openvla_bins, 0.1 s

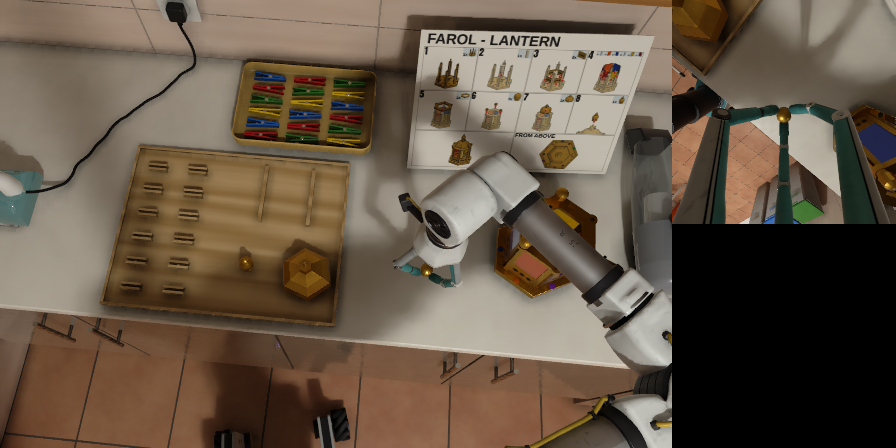R 163 83 1067, 1 36 93, 98 -18 6, 17, tips 0 -15 199, 13 7 199, -12 7 199. Base. Camera 2041, 0 -36 -93

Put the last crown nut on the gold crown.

141 125 117 129 123 117 3 128 128 128 128 128 128 128 128 128 128 128 128
